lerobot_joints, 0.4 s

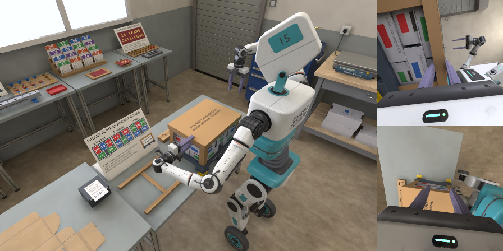R joints 137 31 -119 105 -52 81 145, 404 -136 387, 0 0 -100, -100 -9 0, 64. L joints -4 51 7 78 -40 99 -6, 358 311 247, 7 -100 0, 0 0 100, 34. Torso joints 384. Base. Camera -297 962 1122, 56 -53 -64, -69 -72 0
{"right_j1.pos": 136.8, "right_j2.pos": 31.3, "right_j3.pos": -118.7, "right_j4.pos": 105.2, "right_j5.pos": -52.2, "right_j6.pos": 81.0, "right_j7.pos": 145.1, "right_grip.pos": 50, "left_j1.pos": -4.4, "left_j2.pos": 50.7, "left_j3.pos": 7.2, "left_j4.pos": 78.2, "left_j5.pos": -39.7, "left_j6.pos": 99.4, "left_j7.pos": -6.3, "left_grip.pos": 26, "t1.pos": 383.7, "forward.pos": 0.0, "left.pos": 0.0, "turn_left.pos": 0.0}

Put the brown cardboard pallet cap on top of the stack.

{"right_j1.pos": 136.9, "right_j2.pos": 31.4, "right_j3.pos": -118.7, "right_j4.pos": 105.3, "right_j5.pos": -52.2, "right_j6.pos": 81.1, "right_j7.pos": 145.1, "right_grip.pos": 63, "left_j1.pos": -4.0, "left_j2.pos": 51.0, "left_j3.pos": 7.1, "left_j4.pos": 77.0, "left_j5.pos": -39.7, "left_j6.pos": 100.3, "left_j7.pos": -6.7, "left_grip.pos": 34, "t1.pos": 383.6, "forward.pos": 0.0, "left.pos": 0.0, "turn_left.pos": 0.0}
